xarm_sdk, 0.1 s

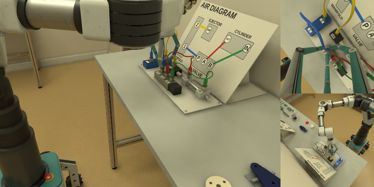R 613 -102 78, 17 25 -95, 38 -91 -17, 25, tips 0 -19 198, 17 9 199, -16 10 198. Base. Camera 161 -897 494, 35 78 -52, 91 -41 0
arm.set_servo_cartesian([612.8, -102.2, 78.1, -169.8, -14.2, 20.1])
arm.set_gripper_position(123)
arm.move_thumb(0.0, -18.8, 198.5)
arm.move_index(16.9, 9.2, 199.0)
arm.move_middle(-16.4, 9.8, 198.3)
base.move(0.0, 0.0, 0.0)

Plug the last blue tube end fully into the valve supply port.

arm.set_servo_cartesian([612.9, -102.7, 80.7, -169.8, -14.1, 20.0])
arm.set_gripper_position(138)
arm.move_thumb(0.0, -20.6, 199.4)
arm.move_index(17.6, 10.5, 199.5)
arm.move_middle(-18.3, 10.3, 199.1)
base.move(-0.1, -0.1, 0.0)
